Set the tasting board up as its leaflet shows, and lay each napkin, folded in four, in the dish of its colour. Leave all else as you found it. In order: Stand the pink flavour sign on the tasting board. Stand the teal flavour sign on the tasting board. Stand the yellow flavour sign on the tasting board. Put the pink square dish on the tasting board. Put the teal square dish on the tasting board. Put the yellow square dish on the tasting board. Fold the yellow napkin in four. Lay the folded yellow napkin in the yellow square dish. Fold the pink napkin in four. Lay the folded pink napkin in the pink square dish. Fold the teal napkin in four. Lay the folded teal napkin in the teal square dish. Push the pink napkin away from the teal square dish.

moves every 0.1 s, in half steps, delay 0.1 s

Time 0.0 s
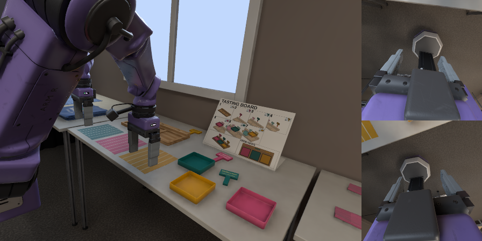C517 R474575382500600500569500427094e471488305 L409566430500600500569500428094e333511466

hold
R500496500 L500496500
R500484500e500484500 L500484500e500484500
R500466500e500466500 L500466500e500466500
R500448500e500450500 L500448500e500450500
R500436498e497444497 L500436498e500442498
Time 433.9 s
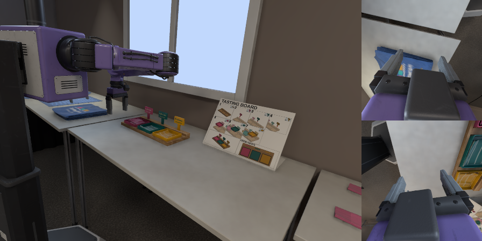C517 R417576506501600501553499585093e484508458 L333580576509599510435514426094e254517531

hold
R500500500
hold
hold
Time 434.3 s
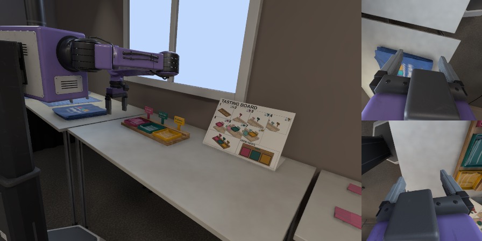C517 R417575505500600500553500585093e484507457 L333580576509599510435514426094e254517531

hold
hold
hold
hold
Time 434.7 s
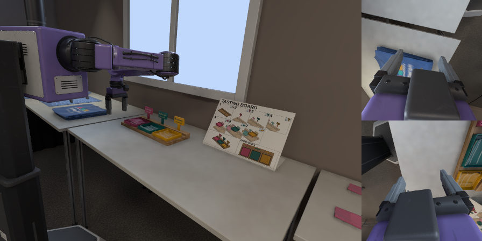C517 R417576505500600500553500585093e484508457 L333580576509599510435514426094e254517531

hold
hold
hold
hold
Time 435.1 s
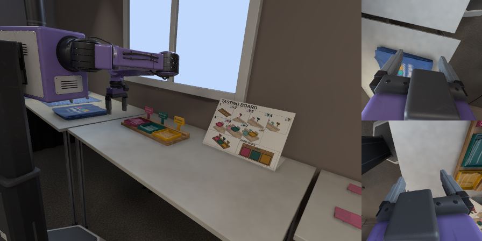C517 R417576505500600500553500585093e484508457 L333580576509599510435514426094e254517531

done
